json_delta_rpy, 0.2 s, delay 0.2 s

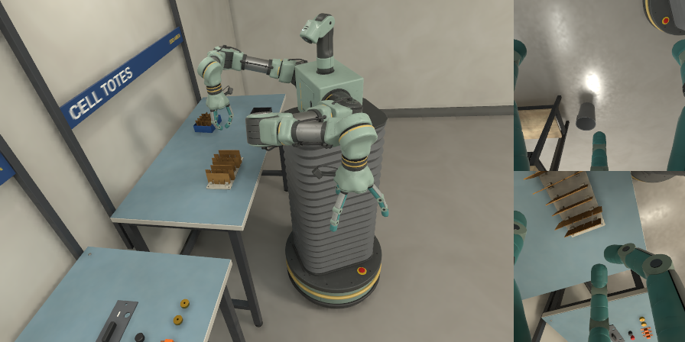R 455 -70 300, 0 0 -100, -23 97 0, 58, tips 0 -82 147, 12 7 147, -12 7 147. L 195 578 302, 0 0 -100, 0 -100 0, 142, tips 0 82 147, 71 -41 147, -71 -41 147. Base. Camera 506 1155 934, -10 -80 -59, -96 23 -14

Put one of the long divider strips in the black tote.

{"right": {"position": {"x": 4.1, "y": -18.4, "z": -23.5}, "rotation": {"roll": 0.0, "pitch": 0.0, "yaw": 7.5}, "grip": 0.40}}
